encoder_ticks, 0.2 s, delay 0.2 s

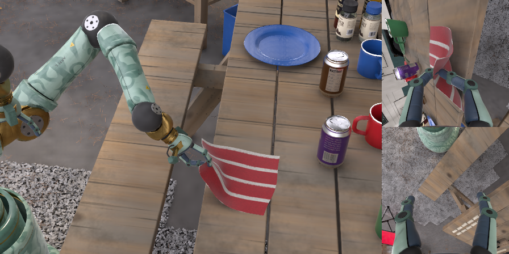R joints 164 -1 -100 59 146 -110 -25, 353 63 564, 0 0 -100, 0 100 0, 83, tips 0 -50 96, 0 49 97. L joints 19 130 -14 116 70 -47 86, 445 435 366, 56 48 -67, -51 -44 -74, 0, tips 0 -4 90, 0 -10 98. Torso joints 94. Camera 1178 -152 1279, -61 46 -65, 59 80 1
3920,2041,908,2722,3710,795,1763,83,0,-50,96,0,49,97,2259,3526,1892,3368,2839,1514,3025,0,0,-4,90,0,-10,98,94

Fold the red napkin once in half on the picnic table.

3919,2041,908,2722,3710,794,1763,83,0,-49,96,0,49,97,2246,3503,1883,3288,2912,1566,2883,0,0,-7,88,0,-3,95,94
